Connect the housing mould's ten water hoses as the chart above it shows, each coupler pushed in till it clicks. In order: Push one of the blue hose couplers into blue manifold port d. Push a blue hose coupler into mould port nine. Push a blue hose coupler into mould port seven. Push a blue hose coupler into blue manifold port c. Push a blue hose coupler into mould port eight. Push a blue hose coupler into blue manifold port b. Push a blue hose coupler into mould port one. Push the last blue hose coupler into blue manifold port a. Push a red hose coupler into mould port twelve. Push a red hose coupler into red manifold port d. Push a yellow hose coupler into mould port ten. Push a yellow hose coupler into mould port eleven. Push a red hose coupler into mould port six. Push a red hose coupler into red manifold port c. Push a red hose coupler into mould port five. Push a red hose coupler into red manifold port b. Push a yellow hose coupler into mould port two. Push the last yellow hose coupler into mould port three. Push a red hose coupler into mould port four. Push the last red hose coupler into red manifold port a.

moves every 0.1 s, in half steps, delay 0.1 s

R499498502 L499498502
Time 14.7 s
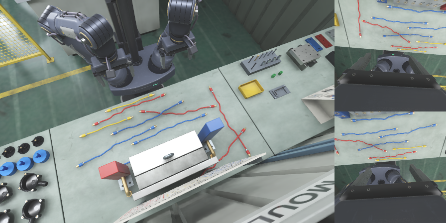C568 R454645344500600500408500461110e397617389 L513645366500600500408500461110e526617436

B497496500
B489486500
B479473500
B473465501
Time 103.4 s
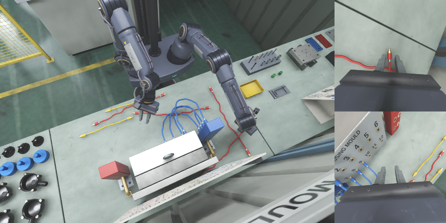C568 R473705321481587454408500539026e452607402 L620742323540591513563483424026e563660381

L501512502500504500500
L502526501500508500500
L502540499500510500500
L503544497500508500500
L503536497
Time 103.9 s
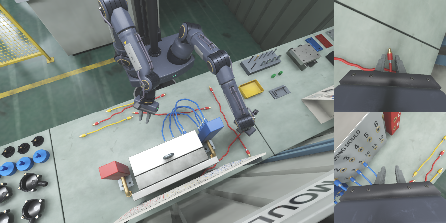C568 R473705321481587454408500539026e452607402 L621747323541591511559483421026e563662380

L502522499
L500510500
hold
L500502500498502499474
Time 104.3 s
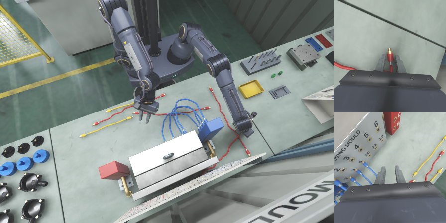C568 R473705321481587454408500539026e452607402 L621753322541591511558483420026e564666379

hold
L499502502500500500500
hold
hold
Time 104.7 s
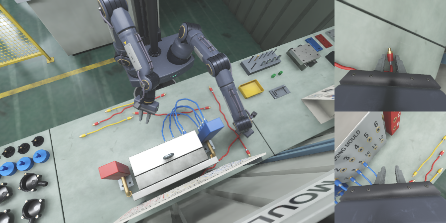C568 R473705321481587454408500539026e453607402 L621753322541591510558483420026e564666379

hold
hold
hold
hold
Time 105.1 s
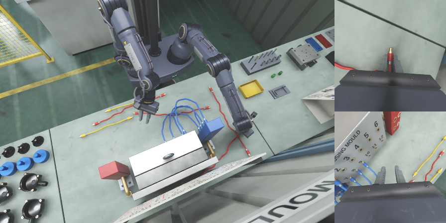C568 R473705321481587454408500539026e452607402 L621753322541591510558483420015e564666379

hold
L499494504
L499486504
L502472507
L510458509501500498500
L521446515
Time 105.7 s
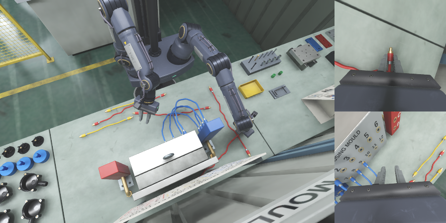C568 R473705321481587454408500539026e452607402 L621751322541591510558483420015e564664380

L528440517501502498500
L536434519
L540432520
L543430523501500498500
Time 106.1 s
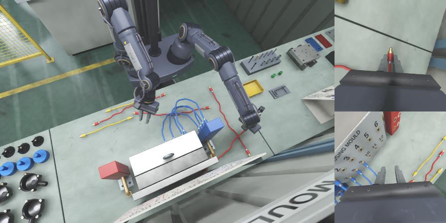C568 R473705321481587454408500539026e452607402 L627739325542590510557483420015e566657383

L539434524
L537430524503502497500
L533430522
L529428521
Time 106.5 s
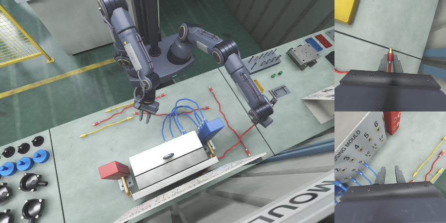C568 R473705321481587454408500539026e452607402 L635725330543590511556483419015e569651387

L527424523501500498500
L523422521
L517422520501502498500
L513424521501502498500
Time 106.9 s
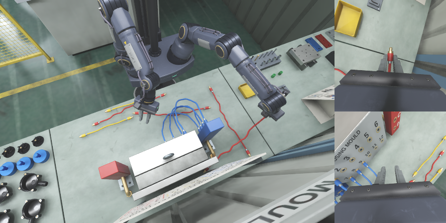C568 R473705321481587454408500539026e452607402 L641710334544589511556483419015e571646391

L509420519501502498500
L507420519
L505424518502500499500
L505430518503500497500
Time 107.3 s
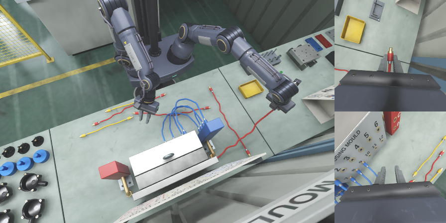C568 R473705321481587454408500539026e452607402 L644694337545589511554482418015e572641395

L504442514
L501456511
L502472509
L499486504
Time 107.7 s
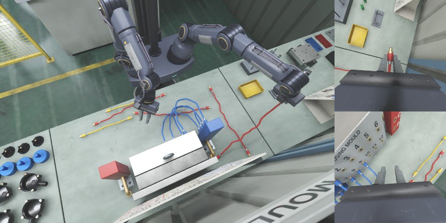C568 R473705321481587454408500539026e452607402 L645682340546588512554483418015e572640397

L499494502
L498498501500502500500
hold
L497498503
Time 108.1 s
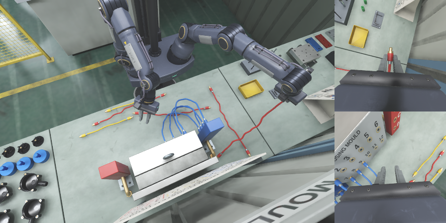C568 R473705321481587454408500539026e452607402 L645680340547588512554483417015e573640397

hold
hold
hold
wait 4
L494488507498500499500
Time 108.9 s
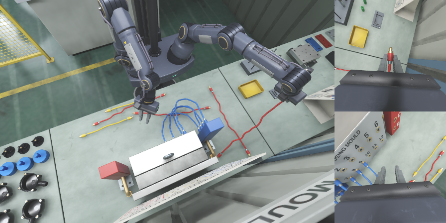C568 R473705321481587454408500539026e452607402 L645680341547588512553483417015e572640397

L488474511496500501500
L480452519494502500500
L473436527494502500500
L466418538492504500500
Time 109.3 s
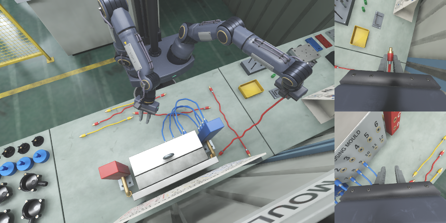C568 R473705321481587454408500539026e452607402 L642674343547588509552480417015e570635400

L461408547492504500500
L460410555491504502500
L462418564491504502500
L466428578489504501500
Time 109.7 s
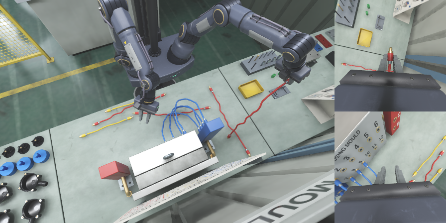C568 R473705321481587454408500539026e452607402 L636658351547588503550476417015e564622413

L470440587489504501500
L475454597489504501500
L481468603491504502500
L488484609491504502500
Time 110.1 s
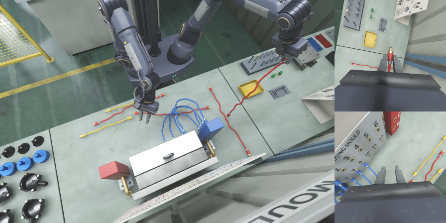C568 R473705321481587454408500539026e453607402 L629645371547588493547469418015e560610436

L492494610491504502500
L492502610491504502500
L494506609491504502500
L495506599491504502500
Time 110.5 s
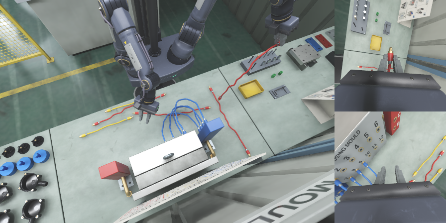C568 R473705321481587454408500539026e453607402 L628644394546587486544463418015e564610466

L495504584493504502500
L496502561496502501500
L497502539498500501500
L496500520
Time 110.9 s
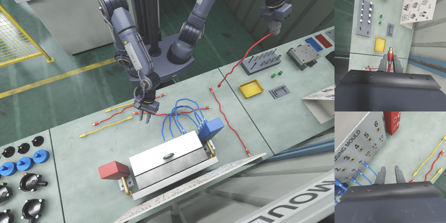C568 R473705321481587454408500539026e453607401 L628645409546587481543460419015e569617487

hold
hold
hold
hold
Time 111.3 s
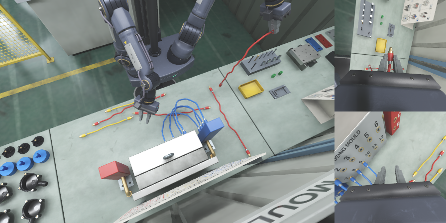C568 R473705321481587454408500539026e453607402 L627645411545587481543460419015e569618489

hold
B500499500
B498492500
B494479501
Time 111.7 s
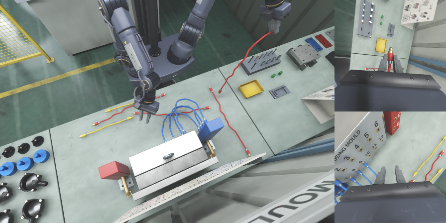C568 R473705321481587454408500539026e453607401 L627646411545587481543460419015e569618489

B491465501
B488454501
B486445501
B484441501
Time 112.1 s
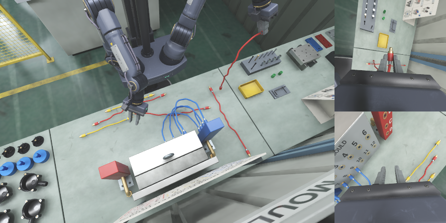C568 R457705319481587454408500538026e439607400 L611645409545587481543460419015e556618488

L501500502498500499500 B484439501
B485443501
B486448502
B489458501
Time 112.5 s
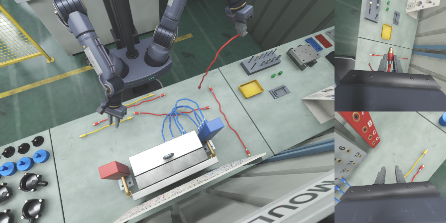C568 R433705315481587454408500538026e415607396 L586645406546587480543459420015e531619485

B492470501
B496485500
hold
hold
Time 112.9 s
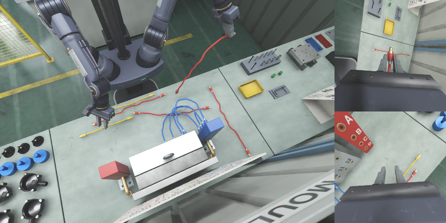C568 R422705314482587454407501538026e401607394 L575645404546586481543459420015e517619483

hold
hold
hold
hold
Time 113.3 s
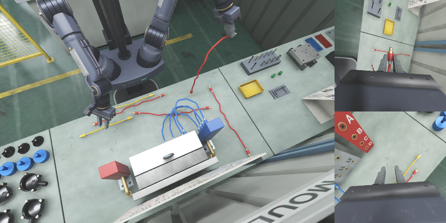C568 R423705314481587454407500538026e402607394 L576645404546587480543459420015e517619483

hold
hold
hold
hold
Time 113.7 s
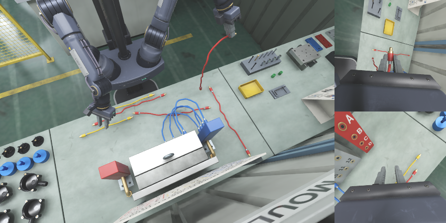C568 R423705314481587454407500538026e402607394 L576645404546587481543459420015e517619483

hold
hold
hold
hold
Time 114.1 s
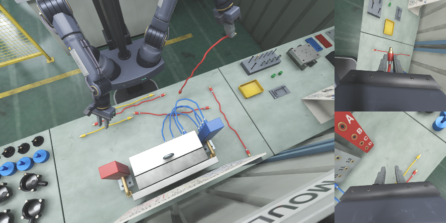C568 R423705314481587454407500538026e402607394 L576645404546587480543459420015e517619483

hold
hold
hold
hold
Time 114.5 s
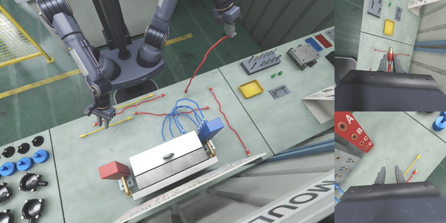C568 R423705314481587454407500538026e402607394 L576645404546587480543459420015e517619483

hold
hold
hold
hold
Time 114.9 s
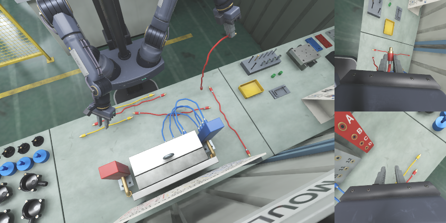C568 R423705314481587454407500538026e402607394 L576645404546587480543459420015e517619483

hold
hold
hold
hold
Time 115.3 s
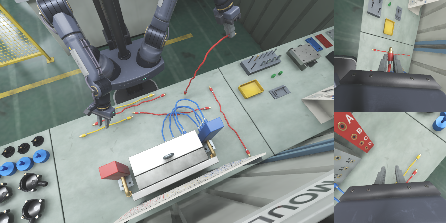C568 R423705314481587454407500538026e402607394 L576645404546587480543459420015e517619483

hold
hold
hold
hold
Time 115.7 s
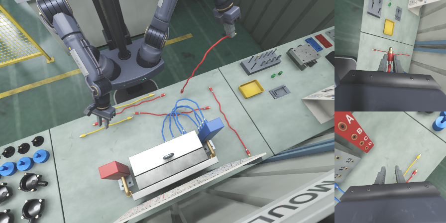C568 R423705314481587454407500538026e402607394 L576645404546587480543459420015e517619483

hold
hold
hold
hold
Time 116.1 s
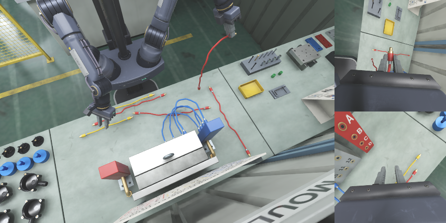C568 R423705314481587454407500538026e402607394 L576645404546587480543459420015e517619483

hold
hold
hold
hold
